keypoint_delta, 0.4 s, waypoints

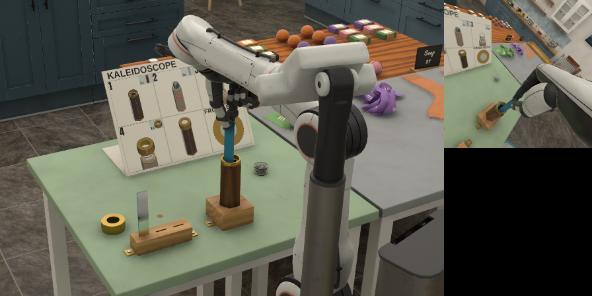R 33 761 1585, 6 100 6, 64 -8 77, 0, tips 22 56 176, 24 74 178, 9 64 89, -14 61 79, -32 59 72. Camera 1043, 1 47 88, 100 -2 0

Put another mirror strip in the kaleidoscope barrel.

R500511500t503514495i502486494m500500500r499500500l501500500
